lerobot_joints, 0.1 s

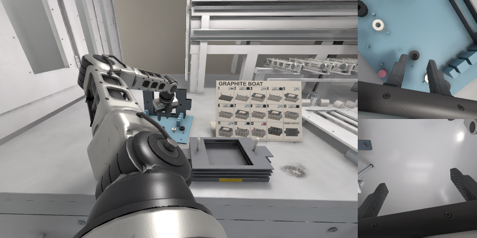R joints 95 19 68 110 78 107 49, 160 -554 1023, 0 0 -100, 0 100 0, 110. L joints 54 118 -79 80 86 -64 -102, 135 764 915, -11 39 -92, 95 30 2, 35. Torso joints 358. Base. Head 77 28. Camera 61 89 1259, 20 86 -47, 97 -23 0
{"right_j1.pos": 94.7, "right_j2.pos": 18.6, "right_j3.pos": 68.1, "right_j4.pos": 109.7, "right_j5.pos": 78.5, "right_j6.pos": 107.5, "right_j7.pos": 49.0, "right_grip.pos": 100, "left_j1.pos": 53.6, "left_j2.pos": 118.0, "left_j3.pos": -78.7, "left_j4.pos": 80.5, "left_j5.pos": 86.3, "left_j6.pos": -64.2, "left_j7.pos": -102.4, "left_grip.pos": 32, "t1.pos": 357.8, "forward.pos": 0.0, "left.pos": 0.0, "turn_left.pos": 0.0, "pan.pos": 76.8, "tilt.pos": 27.8}

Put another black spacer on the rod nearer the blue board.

{"right_j1.pos": 94.7, "right_j2.pos": 18.6, "right_j3.pos": 68.1, "right_j4.pos": 109.7, "right_j5.pos": 78.5, "right_j6.pos": 107.5, "right_j7.pos": 49.1, "right_grip.pos": 100, "left_j1.pos": 54.3, "left_j2.pos": 116.9, "left_j3.pos": -84.3, "left_j4.pos": 79.3, "left_j5.pos": 85.3, "left_j6.pos": -57.0, "left_j7.pos": -109.0, "left_grip.pos": 32, "t1.pos": 357.8, "forward.pos": -0.1, "left.pos": 0.0, "turn_left.pos": 0.0, "pan.pos": 76.7, "tilt.pos": 27.8}
